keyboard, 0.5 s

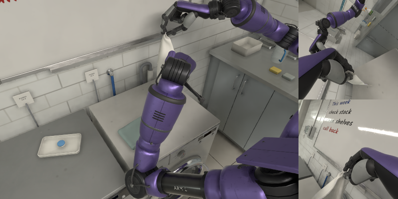R 103 478 1081, -60 80 -2, -74 -54 40, 0, tips 29 74 215, 42 99 219, 10 98 218, -17 75 98, -38 73 89. L 134 629 826, -20 88 43, -51 28 -81, 0, tips 25 -70 218, 43 -90 220, 11 -91 220, -18 -75 98, -39 -74 89. Camera 898, 1 67 74, 100 -1 0

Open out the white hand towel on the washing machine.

R> a25 f29 s10 i4 q6 l1 L> d11 r16 s25 i1 e7 l8
